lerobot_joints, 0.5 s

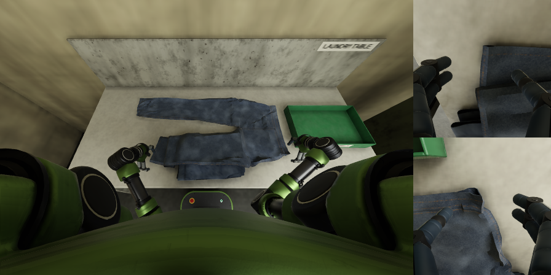R joints 50 -1 112 31 -84 132, 386 -498 68, 0 0 -100, -100 -3 0, 86, tips 0 -52 146, 12 51 147, -12 51 147. L joints 32 -24 132 28 -79 135, 337 321 70, 0 0 -100, 97 -24 0, 85, tips 0 52 146, 12 -51 147, -12 -51 147. Torso joints 660. Base. Head 0 63. Camera 95 -1 826, 45 0 -89, 0 -100 0
{"right_j1.pos": 50.0, "right_j2.pos": -0.9, "right_j3.pos": 111.6, "right_j4.pos": 30.6, "right_j5.pos": -84.3, "right_j6.pos": 132.3, "right_grip.pos": 68, "right_thumb_x.pos": 0.0, "right_thumb_y.pos": -51.7, "right_thumb_z.pos": 145.7, "right_index_x.pos": 11.5, "right_index_y.pos": 50.8, "right_index_z.pos": 146.7, "right_middle_x.pos": -11.5, "right_middle_y.pos": 51.0, "right_middle_z.pos": 146.7, "left_j1.pos": 32.3, "left_j2.pos": -23.8, "left_j3.pos": 131.6, "left_j4.pos": 28.4, "left_j5.pos": -79.0, "left_j6.pos": 135.3, "left_grip.pos": 68, "left_thumb_x.pos": 0.0, "left_thumb_y.pos": 51.6, "left_thumb_z.pos": 145.6, "left_index_x.pos": 11.5, "left_index_y.pos": -50.9, "left_index_z.pos": 146.7, "left_middle_x.pos": -11.5, "left_middle_y.pos": -50.8, "left_middle_z.pos": 146.6, "t1.pos": 660.3, "forward.pos": 0.0, "left.pos": 0.0, "turn_left.pos": 0.0, "pan.pos": 0.1, "tilt.pos": 63.0}

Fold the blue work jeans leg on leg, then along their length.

{"right_j1.pos": 48.4, "right_j2.pos": -1.6, "right_j3.pos": 113.4, "right_j4.pos": 29.9, "right_j5.pos": -84.5, "right_j6.pos": 134.1, "right_grip.pos": 68, "right_thumb_x.pos": 0.0, "right_thumb_y.pos": -52.0, "right_thumb_z.pos": 145.6, "right_index_x.pos": 11.5, "right_index_y.pos": 51.3, "right_index_z.pos": 146.7, "right_middle_x.pos": -11.5, "right_middle_y.pos": 51.0, "right_middle_z.pos": 145.9, "left_j1.pos": 31.6, "left_j2.pos": -23.5, "left_j3.pos": 131.5, "left_j4.pos": 28.0, "left_j5.pos": -78.8, "left_j6.pos": 136.0, "left_grip.pos": 68, "left_thumb_x.pos": 0.0, "left_thumb_y.pos": 51.7, "left_thumb_z.pos": 145.6, "left_index_x.pos": 11.5, "left_index_y.pos": -51.0, "left_index_z.pos": 146.7, "left_middle_x.pos": -11.5, "left_middle_y.pos": -50.9, "left_middle_z.pos": 146.6, "t1.pos": 660.3, "forward.pos": 0.0, "left.pos": -0.1, "turn_left.pos": 0.0, "pan.pos": 0.1, "tilt.pos": 63.0}
